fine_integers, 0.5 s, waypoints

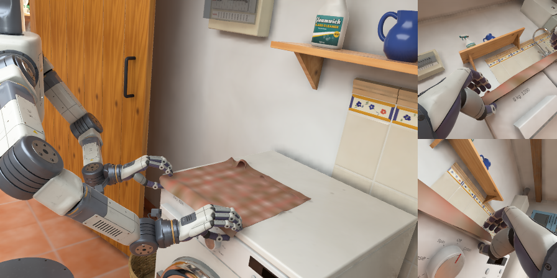R 591 -548 845, 88 -19 -43, 42 -9 90, 36, tips 16 23 124, 21 73 125, 4 75 125, -12 75 122, -28 77 109. L 493 -244 845, 87 -23 -43, -41 11 -90, 36, tips 16 -23 124, 21 -73 125, 4 -75 125, -13 -75 122, -28 -77 109. Base. Camera 203 -1236 1361, 37 87 -33, 93 -36 11
59095,-54761,84451,16517,13291,8485,3600,1571,2269,12358,2094,7270,12501,406,7466,12465,-1227,7481,12163,-2796,7659,10943,49288,-24381,84524,-13481,17592,-11114,3593,1569,-2313,12395,2116,-7318,12537,414,-7495,12505,-1265,-7506,12181,-2773,-7700,10909,0,0,0

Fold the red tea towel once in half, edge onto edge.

59117,-54732,85392,16518,13280,8489,2742,1527,2636,12456,2092,6828,12556,408,7057,12554,-1225,6469,12161,-2702,6723,10944,49359,-24399,85472,-13471,17580,-11140,2932,1499,-2385,12366,2114,-6865,12523,416,-7184,12491,-1263,-6519,12178,-2779,-6717,10909,-1,-1,3
